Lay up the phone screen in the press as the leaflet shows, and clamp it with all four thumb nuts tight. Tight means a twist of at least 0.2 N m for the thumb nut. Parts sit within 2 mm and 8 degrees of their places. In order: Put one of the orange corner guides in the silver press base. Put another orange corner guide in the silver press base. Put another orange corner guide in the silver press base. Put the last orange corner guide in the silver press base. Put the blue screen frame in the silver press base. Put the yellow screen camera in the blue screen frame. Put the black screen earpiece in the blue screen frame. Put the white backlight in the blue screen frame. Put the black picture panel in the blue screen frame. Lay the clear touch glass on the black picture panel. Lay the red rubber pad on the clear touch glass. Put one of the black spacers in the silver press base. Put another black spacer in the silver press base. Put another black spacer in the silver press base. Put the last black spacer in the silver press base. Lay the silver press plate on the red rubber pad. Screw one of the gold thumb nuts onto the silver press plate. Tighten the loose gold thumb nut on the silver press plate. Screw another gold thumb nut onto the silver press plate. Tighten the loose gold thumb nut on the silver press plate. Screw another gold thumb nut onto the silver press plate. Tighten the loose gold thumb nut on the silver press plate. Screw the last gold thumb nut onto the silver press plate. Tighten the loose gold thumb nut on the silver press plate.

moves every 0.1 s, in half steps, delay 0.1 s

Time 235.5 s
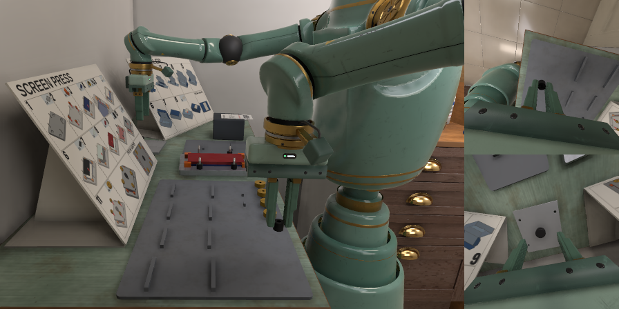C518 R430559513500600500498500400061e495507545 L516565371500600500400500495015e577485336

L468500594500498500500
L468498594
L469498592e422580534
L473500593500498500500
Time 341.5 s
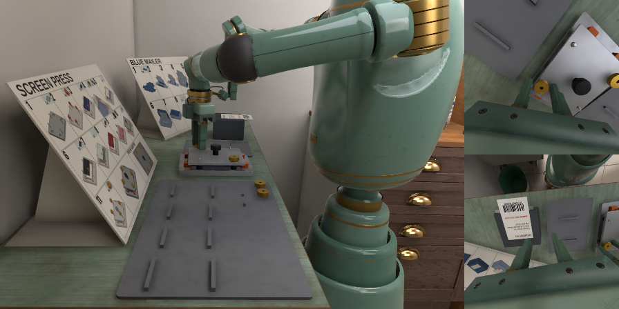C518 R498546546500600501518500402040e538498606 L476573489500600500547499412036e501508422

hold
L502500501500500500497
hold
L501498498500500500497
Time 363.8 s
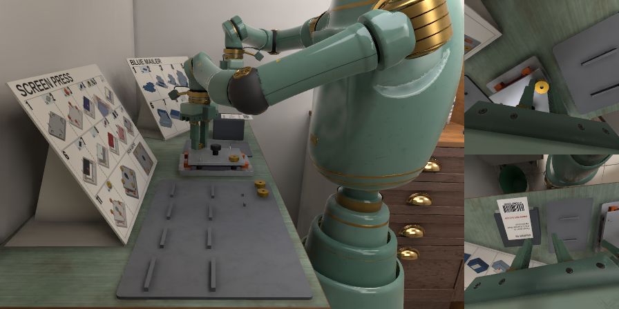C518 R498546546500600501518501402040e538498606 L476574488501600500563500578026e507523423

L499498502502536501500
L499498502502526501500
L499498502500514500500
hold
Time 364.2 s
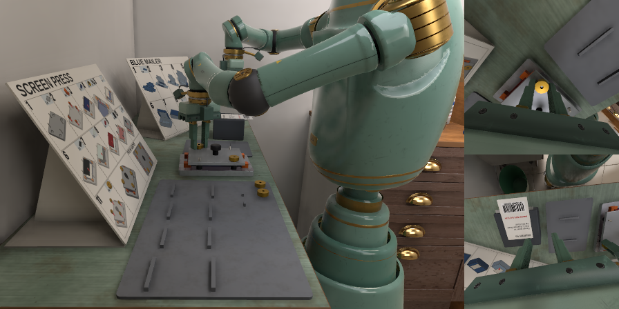C518 R498546546500600501518501402040e538498606 L476574488500600500579500561026e507524423

hold
L499496502502512501500
L500496500502520501500
L500496500502522501500
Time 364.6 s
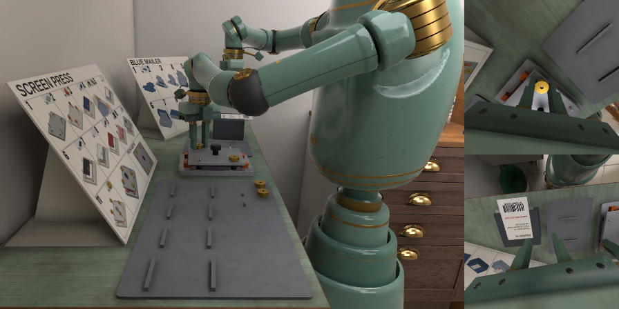C518 R498546546500600501518501402040e538498606 L476574488500600500583500556026e507524424

L499496502500522500500
L500496500500520500500
L500496500500514500500
L500496500500508500500
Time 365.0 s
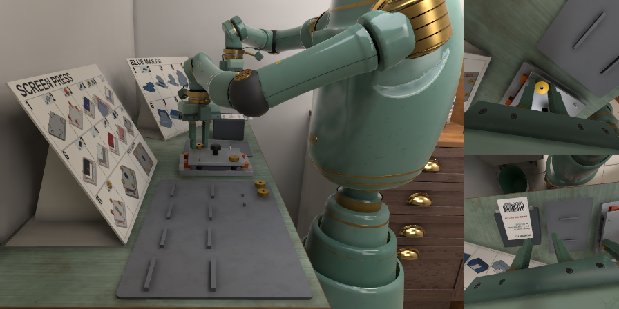C518 R498546546500600501518500402040e538498606 L476574489500600500589500545026e507524424

hold
hold
L500496500500502500515
L500496500500502500510
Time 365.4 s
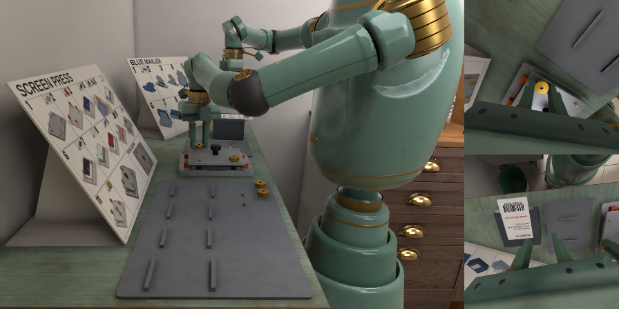C518 R498546546500600501518500402040e538498606 L476574489500600500590500543029e507524424

hold
hold
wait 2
L503492499500492500500
L504484498500484500500
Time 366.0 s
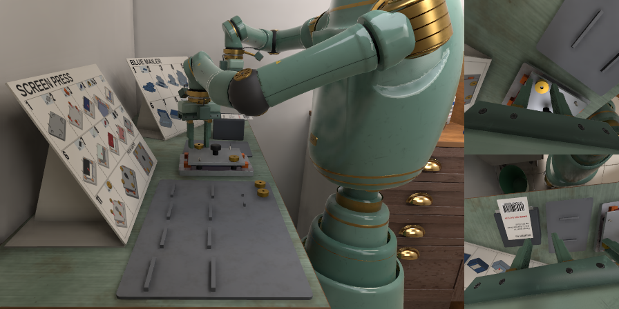C518 R498546546500600501518500402040e538498606 L476573489500600500591500542036e507524424

L503474499500478500500
L503470499500474500500
L506470494500468500500
L512476486500466500500
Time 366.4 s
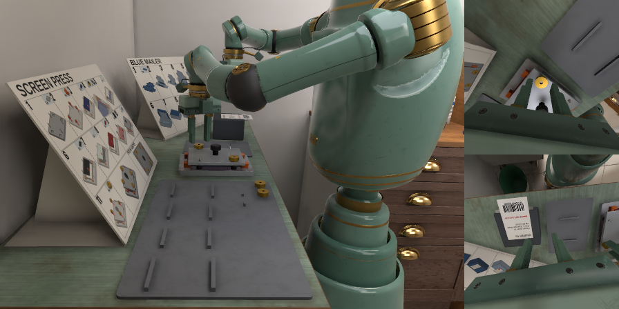C518 R498546546500600501518500402040e538498606 L476568488500600500583500556036e506521423

L517484475500464500500
L523494465500464500500
L527498463500464500500e501504455
L527502463500462500500
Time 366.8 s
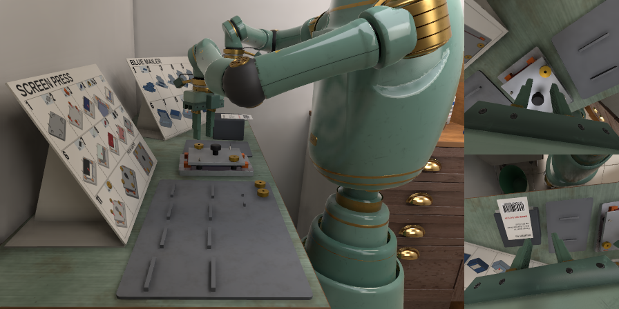C518 R498546546500600500518500402040e538498606 L480565484500600500565500576036e504518416

L526502462499462497500
L525500459499464497500
L526500462500464500500
L529500461500462500500
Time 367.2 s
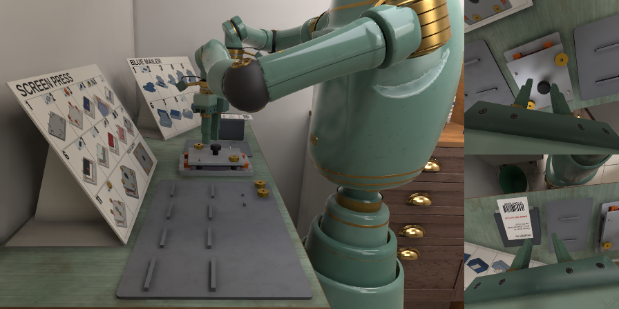C518 R498546546500600500518500402040e538498606 L485565475500600500541499591036e505518406

L527500460498464499500
L527500460498464499500
L526500462499464497500
L526500462501462498500
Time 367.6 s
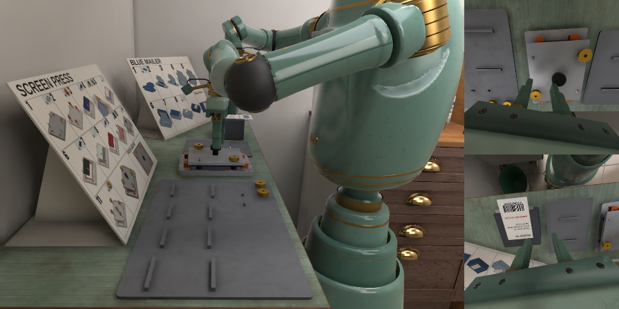C518 R498546546500600500518500402040e538498606 L491565467500600500514500599036e506516396

L526500462500462500500
L529500461498464499500
L530500462498464499500
L530500462498464499500e516496462
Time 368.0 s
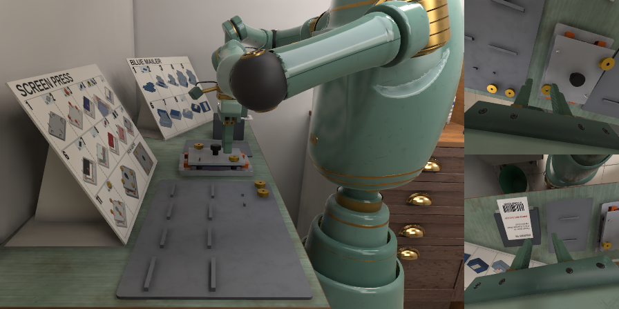C518 R498546546500600500518500402040e538498606 L497565458500600501486499599036e508514387

L529498461500464500500
L529500461500464500500
L529500464498464499500
L529500464499464497500
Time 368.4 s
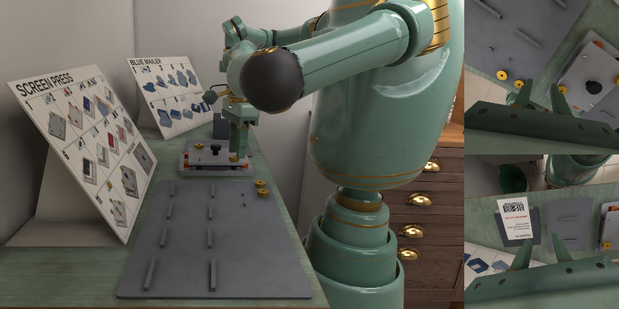C518 R498546546500600500518500402040e538498606 L503565450499600501459499591036e512513378

L527500463501464498500
L526502462500464500500
L527502463498462499500
L526500465498462499500
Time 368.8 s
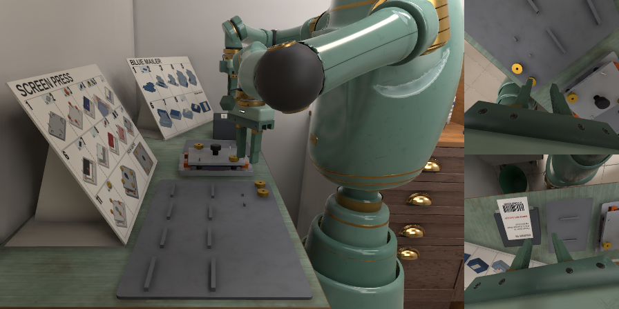C518 R498546546500600500518500402040e538498606 L509566442500600501435499576036e517511369

L524504468500464500500
L522512471500464500500
L517520475498464499500
L513528480498464499500
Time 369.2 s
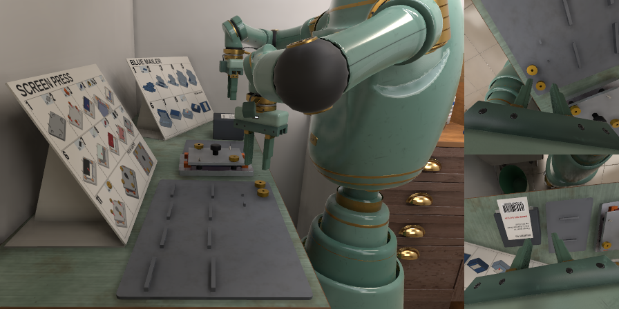C518 R498546546500600501518500402040e538498606 L514567435500600501416499555036e522510363

L511534483500464500500
L510536485500464500500
L509534490500472500500e522524493
L506528494500482500500e518524495
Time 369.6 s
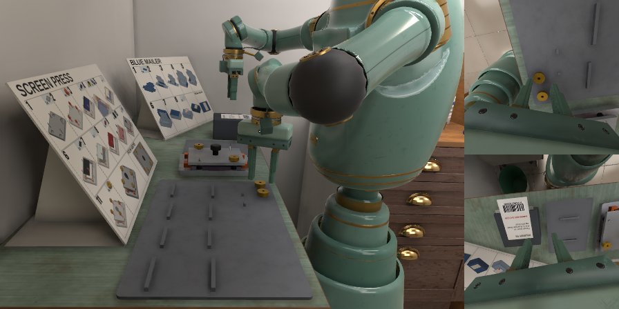C518 R498546546500600501518500402040e538498606 L517574431500600500404500529036e527513359

L505524496500490500500e511518498
L504520498
L502514501
L500508500
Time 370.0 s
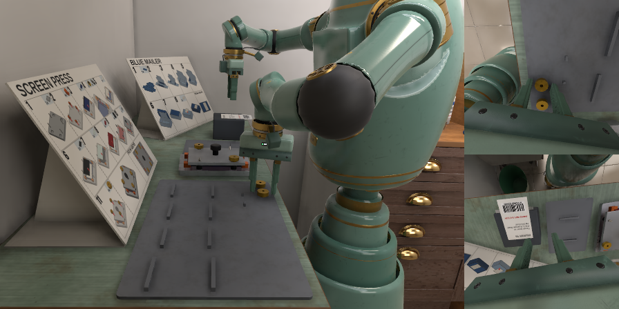C518 R498547546500600501518501402040e538498606 L518580430500600500402500520036e530517359

hold
hold
hold
L502500501500500500497
hold
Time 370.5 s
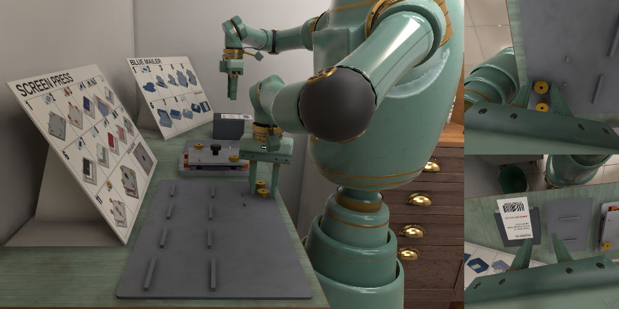C518 R498546546500600501518501402040e538498606 L518581430500600500402500521036e530518359

hold
L500498500500500500497
hold
L500500500500500500497
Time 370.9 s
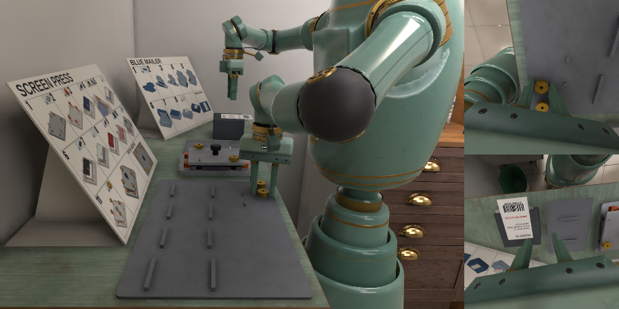C518 R498546546500600501518501402040e538498606 L518581430500600500402500521030e530518359

hold
L500500500500500500497
hold
L500498500500500500497
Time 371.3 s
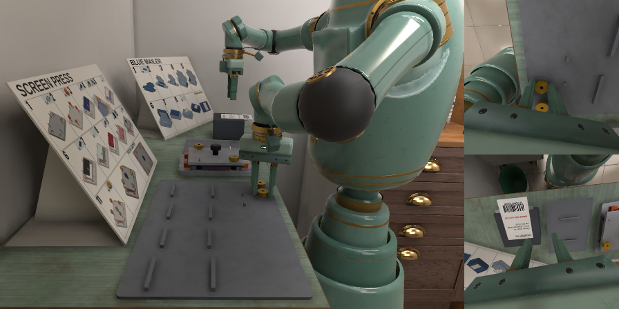C518 R498546546500600501518501402040e538498606 L518581430500600500402500521026e530518359

hold
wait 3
L501488498
L500476500500498500500
L495466504500488500500
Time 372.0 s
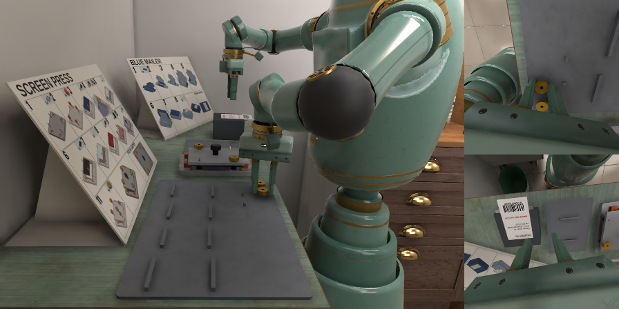C518 R498546546500600501518501402040e538498606 L518580430500600500402500520025e530517359

L490462508500476500500
L488462511500468500500
L488468514500464500500
L485472514500462500500
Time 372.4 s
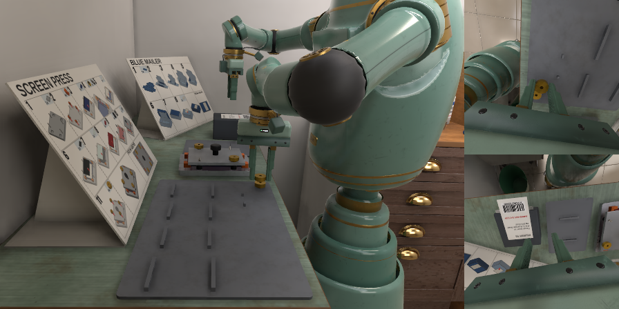C518 R498546546500600501518501402040e538498606 L515572432500600500400500502025e526512360

L484476513500462500500
L481480514500464500500
L482484517500464500500
L482486517500462500500
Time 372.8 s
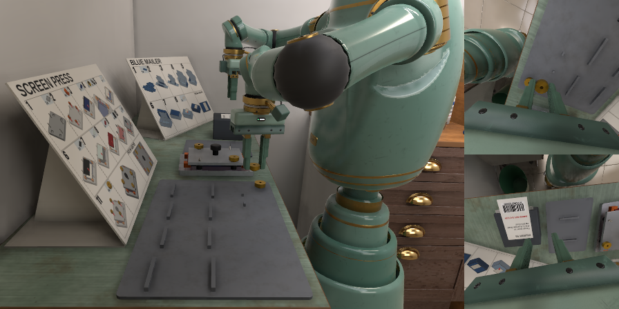C518 R498546546500600501518501402040e538498606 L512567435500600500404500473025e522508363

L479488517500462500500
L477494516500464500500
L479498517500464500500
L479500517500462500500
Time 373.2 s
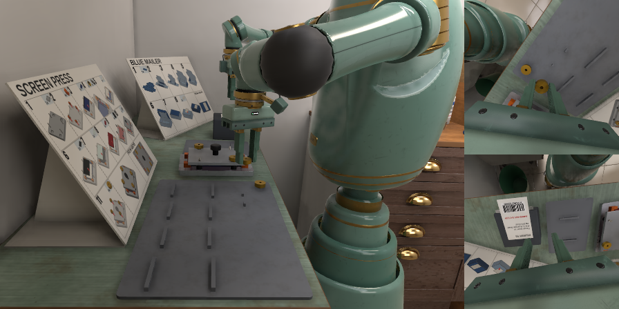C518 R498546546500600501518501402040e538498606 L507565438500600500415500447025e517505367

L479498517500462500500
L480498515499462502500
L479498517501464503500
L478498519502464501500e489502517
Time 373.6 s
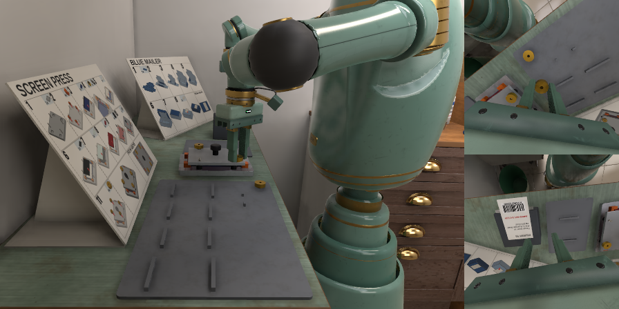C518 R498546546500600501518501402040e538498606 L502565442500600499434499425025e514504371

L480498518500462500500
L482498517500462500500
L482496519502464501500
L480496518502464501500
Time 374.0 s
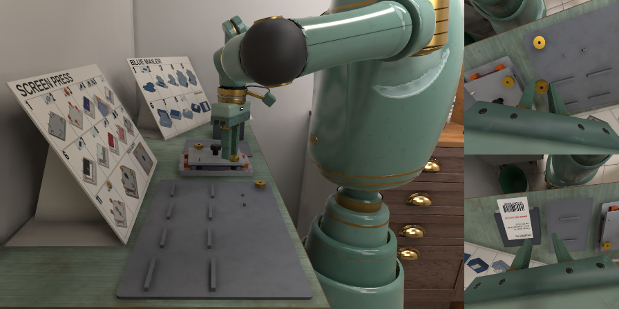C518 R498546546500600501518501402040e538498606 L498565446500600500458500409025e511503375

L479498517500462500500
L479500517500462500500
L480500518500464500500
L482498517500464500500
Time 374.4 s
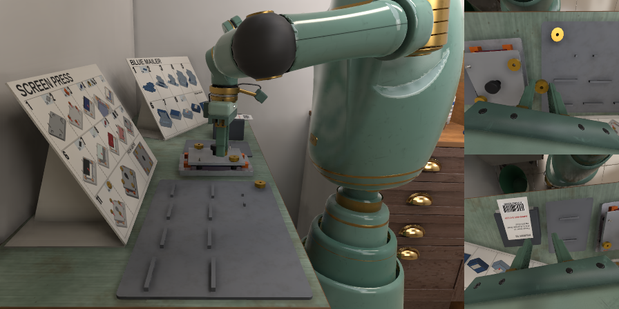C518 R498546546500600501518501402040e538498606 L493565450500600500485500401025e508501379

L482498517500462500500
L480498518502462501500
L478498519502462501500
L479498517500464500500
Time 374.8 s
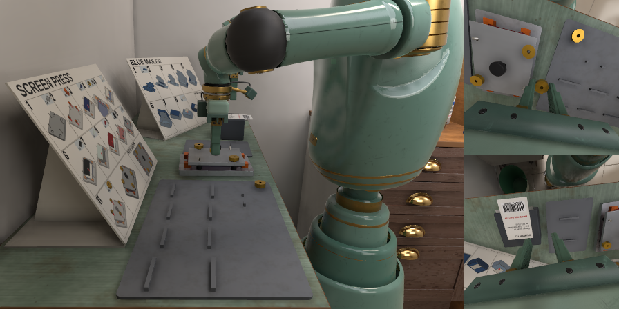C518 R498546546500600501518501402040e538498606 L488565454500600500514500401025e506500384

L480498518499464502500e490498525
L481500521499462502500
L482500519500462500500
L482502517502464501500
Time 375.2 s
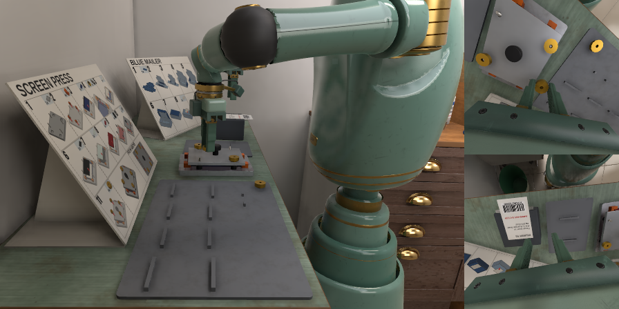C518 R498546546500600501518501402040e538498606 L484565459500600499542499409025e503499389

L481506514502464501500
L482512512500462500500
L486514510500464500500
L493516507500472500500
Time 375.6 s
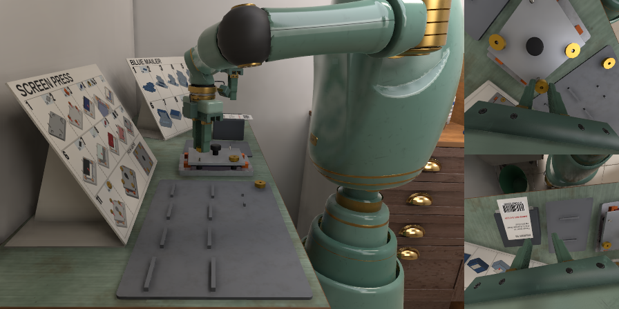C518 R498546546500600501518501402040e538498606 L480567461500600500566499425025e502498394

L497514505500482500500
L499510502502492501500
L500506500
L502502501
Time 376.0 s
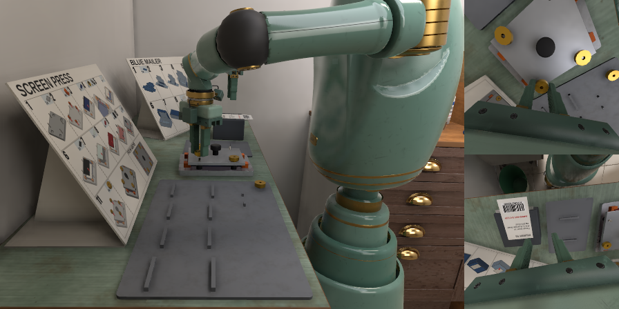C518 R498546546500600501518500402040e538498606 L479570462500600500574500433025e502499395

L502500501499500502500
hold
L500498500500500500500
hold
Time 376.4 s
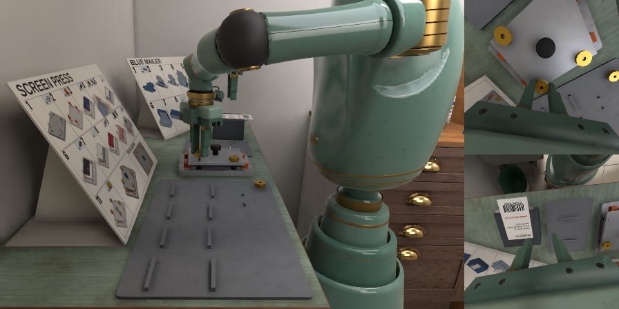C518 R498546546500600501518500402040e538498606 L479570463500600500574500433025e502500395

hold
L501500498
L501504498
L501506498
L500506500
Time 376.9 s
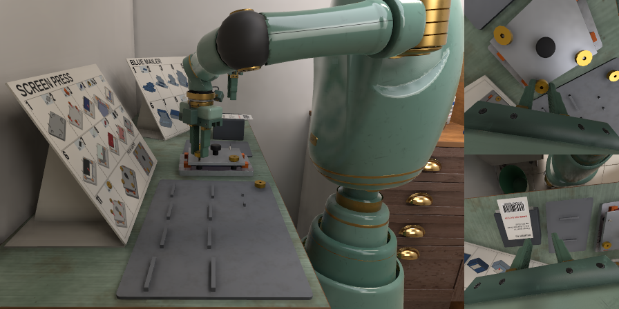C518 R498546546500600501518500402040e538498606 L479571462500600500574500433025e502500395

L500506500
L501504498
L501502498
L500500500500500500497
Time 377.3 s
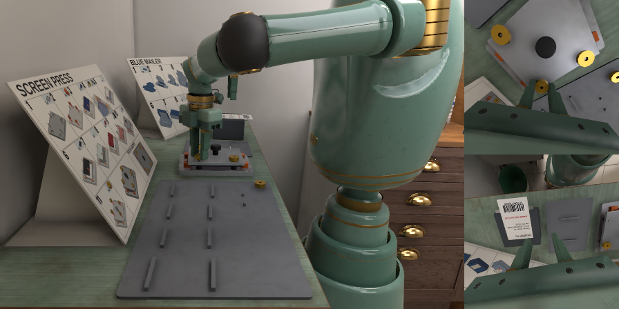C518 R498546546500600501518500402040e538498606 L479572462500600500574500433025e502501395

hold
hold
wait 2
L500500500500520500500
L501500498500544500500
